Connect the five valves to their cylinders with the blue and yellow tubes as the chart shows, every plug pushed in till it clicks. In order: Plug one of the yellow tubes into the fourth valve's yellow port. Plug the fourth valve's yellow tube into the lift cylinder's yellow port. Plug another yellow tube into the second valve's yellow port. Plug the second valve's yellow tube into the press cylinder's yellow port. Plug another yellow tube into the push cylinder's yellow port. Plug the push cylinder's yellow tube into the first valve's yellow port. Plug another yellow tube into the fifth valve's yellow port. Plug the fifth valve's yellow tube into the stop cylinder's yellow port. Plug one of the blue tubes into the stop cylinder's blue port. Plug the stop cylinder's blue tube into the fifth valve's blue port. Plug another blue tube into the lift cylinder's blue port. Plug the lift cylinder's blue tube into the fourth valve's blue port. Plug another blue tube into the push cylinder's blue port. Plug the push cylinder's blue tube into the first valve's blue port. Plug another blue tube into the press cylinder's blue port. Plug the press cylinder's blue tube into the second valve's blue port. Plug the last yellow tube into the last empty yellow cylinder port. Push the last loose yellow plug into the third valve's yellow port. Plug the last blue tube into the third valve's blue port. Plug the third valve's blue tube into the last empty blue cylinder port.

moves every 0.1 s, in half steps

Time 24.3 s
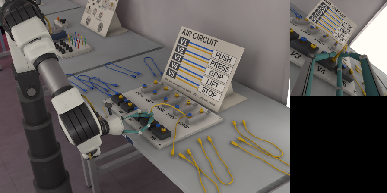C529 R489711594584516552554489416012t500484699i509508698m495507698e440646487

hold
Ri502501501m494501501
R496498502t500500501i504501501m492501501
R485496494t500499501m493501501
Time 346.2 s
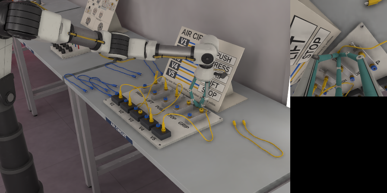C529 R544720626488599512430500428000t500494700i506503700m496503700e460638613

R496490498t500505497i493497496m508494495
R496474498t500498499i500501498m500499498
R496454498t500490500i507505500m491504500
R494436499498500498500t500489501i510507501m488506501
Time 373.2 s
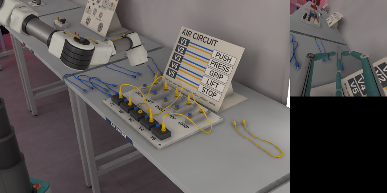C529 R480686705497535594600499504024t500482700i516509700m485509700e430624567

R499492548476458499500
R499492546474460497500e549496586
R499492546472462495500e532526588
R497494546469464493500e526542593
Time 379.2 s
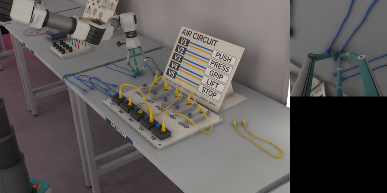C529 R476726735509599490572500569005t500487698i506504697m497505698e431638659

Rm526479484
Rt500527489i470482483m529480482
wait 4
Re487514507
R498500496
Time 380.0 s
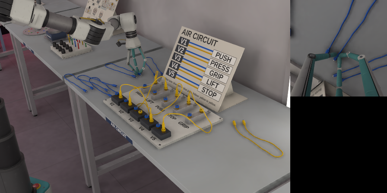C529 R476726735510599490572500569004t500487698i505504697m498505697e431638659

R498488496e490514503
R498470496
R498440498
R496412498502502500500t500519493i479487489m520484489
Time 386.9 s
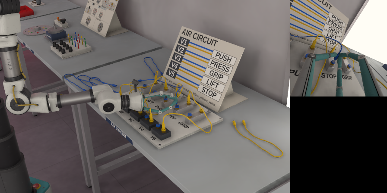C529 R517707618597514520520499402004t500487698i506504697m498505698e355687605

R508504499502500500500
R508504501
R504506500
R498506500
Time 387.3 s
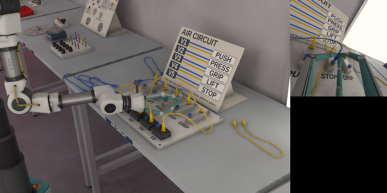C529 R518708618597514520520500402004t500487698i506504698m498505698e357687605

R496508500
R496510500t500522492i476486488m522483487
R496512502t500524490i472484485m525481485
R496514500t500527488i469482482m528480482
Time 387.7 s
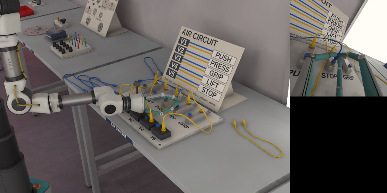C529 R518709618597513520520500402004t500487698i506503698m499505697e357687605

R496516500t500527489
R496518500
R494518497
R494520497
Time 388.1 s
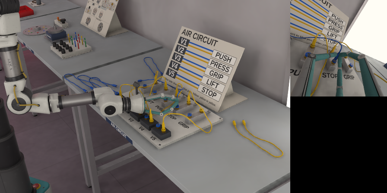C529 R518709618597513520520500402004t500487698i507503698m500505697e357687605

R496520496
R498520496
R502520496
R502522498
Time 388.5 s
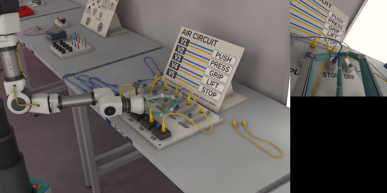C529 R518710618597512520520500402005t500487698i508503698m501505697e357687604

R500522500
R496522500
R496518498
R496516496
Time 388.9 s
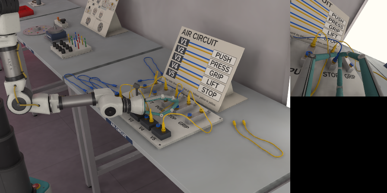C529 R518710618597513520520500402005t500487698i508503698m501505697e357687605

hold
R498514496
R498506498
R498498498
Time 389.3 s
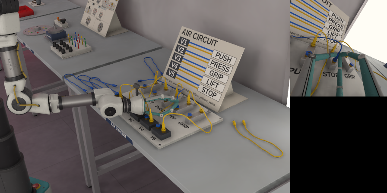C529 R518710618597513520520500402005t500487698i508503698m501505697e357687604

R498494498
R498490498
R498490498m526480483
hold
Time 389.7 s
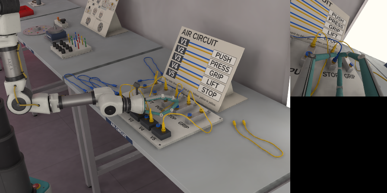C529 R518710618597514520520501402004t500488698i507503698m500505697e357687605

Ri468483483
hold
hold
Rt500524491i472485485m523482486
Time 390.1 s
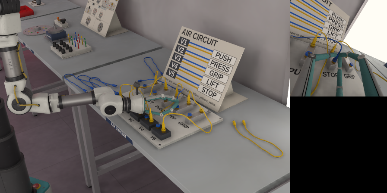C529 R518710618597514520520500402004t500488698i506503698m500505697e356687605

Rt500512496i486493493m509490494
Rt500499500i503502500m491500501
Rt500495502i509506502m486504503
Rt500495501m487504502
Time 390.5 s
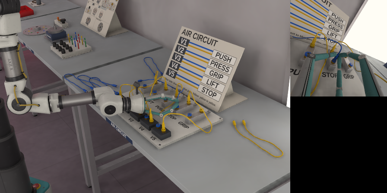C529 R518709617597514520520500402011t500485699i509505698m492506698e356687605

Rt500495501i507504502m489503502
Rt500498500m494502500
Rt500501500m498501500
R490496499t500501500m501500500
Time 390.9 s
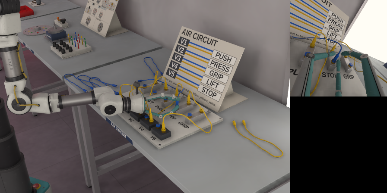C529 R518709617597514520520500402026t500481699i515509700m482510700e356687605

R476494497m503499500
R460482494
R447460490
R445430488
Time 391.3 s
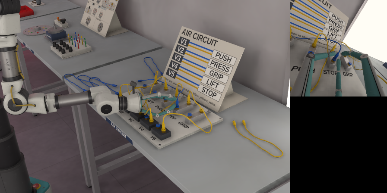C529 R513707617597514519520500402023t500482699i515509700m485509699e351687605

R453398491e458494481
R462386498496498502500
R471394507491496505500
R475418523483492508500
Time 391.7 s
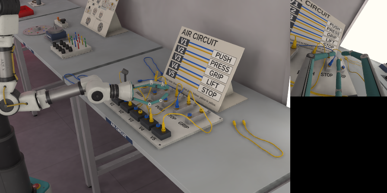C529 R507691616597516520520499402023t500482699i515509700m485509699e345686602

R479448544472488513500
R479472562464486518500
R480484572459486522500
R479488582459488524500
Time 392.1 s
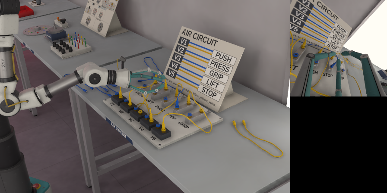C529 R503686625593528523528484405023t500482699i515509700m485509699e347686600

R478488590459490524500
R477488598459492524500
R474488608459494526500
R471488616459498528500e574508579
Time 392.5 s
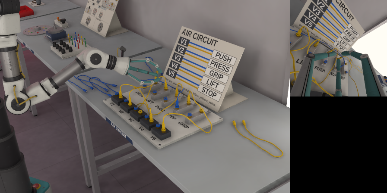C529 R500686640587546518536467413023t500482699i515509700m485509699e354687607

R470488625460502530500e582504598
R467492631462504532500
R469492637464508532500
R466494639468510535500
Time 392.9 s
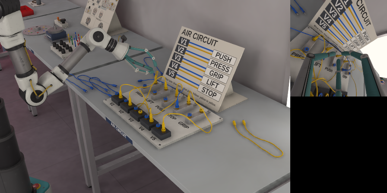C529 R494686660578562505541455420023t500482699i515509700m485509699e367687625

R468496641474514539500
R469498637479516542500e579448656
R472500630483518542500
R475504618487518543500
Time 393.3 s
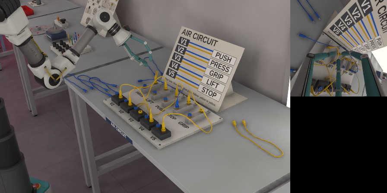C529 R489688682562578490545454423023t500482699i515509700m485509699e379680650

R478508606493518545500
R481512595497518546500e549416622
R485516585501516546500e537408623
R486518573505516545500e531402616
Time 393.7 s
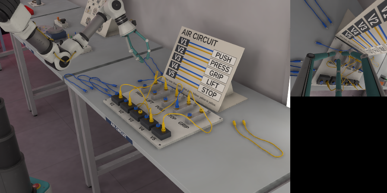C529 R485691697539590481547463420023t500482699i515509700m485509699e387667671

R489522565509516545500e536402597
R490524555511514544500
R493526545511512542500
R494524534514510540500
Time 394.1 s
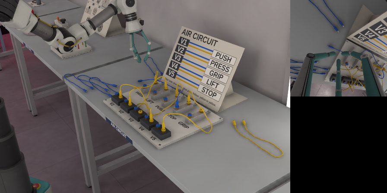C529 R482696708513598484547479414023t500482699i515509700m485509699e393653685

R495522524514510536500
R498520516513508530500
R499516512511506523500
R499514508510506519500
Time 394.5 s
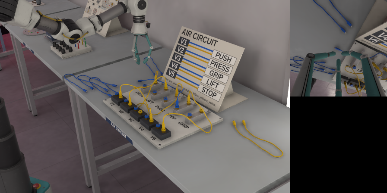C529 R481700712494599490545494411023t500482699i515509700m485509699e401645687

R497508506509504513500
R496504502505502509500
R496500500
hold
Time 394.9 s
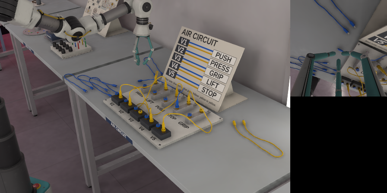C529 R481702713488599494544500410023t500482699i515509700m485509699e404642686

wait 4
R496498498
hold
hold
R496492498
R494490497
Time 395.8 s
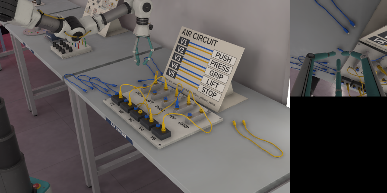C529 R481702712488599494544500410023t500482699i515509700m485509699e404642686

R494494497
R494500497
R496502498
hold
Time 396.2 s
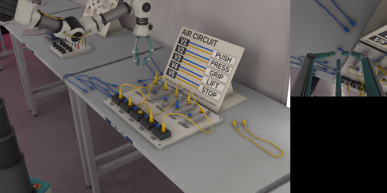C529 R480702712488599494544500410023t500482699i515509700m485509699e404643686

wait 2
R498492500
R498490500
R498494500
R496500500
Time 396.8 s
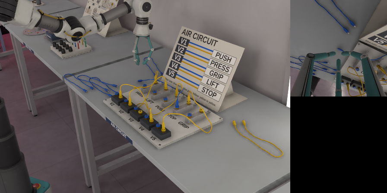C529 R480701713488599494544500410023t500482699i515509700m485509699e404642686

hold
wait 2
R496498498
hold
hold
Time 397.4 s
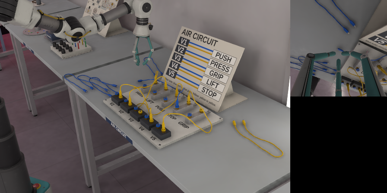C529 R480702712488599494544500410023t500482699i515509700m485509699e404643686

R496496498500506500500
R496494498500514500500
R496492498500524500500
R496492496500532500500
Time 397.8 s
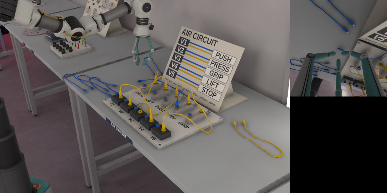C529 R480702712487599495536500407023t500482699i515509700m485509699e404642687

R496492496500540500500
R495492493500546500500
R495492491500548500500
R495492489500550500500
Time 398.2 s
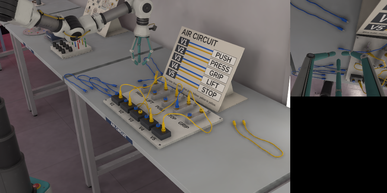C529 R480701712486599499511500401023t500482699i515509700m485509699e403642687

R493492489500550500500
R493494489500550500500
R493494489500550500500
R493496489498550500500
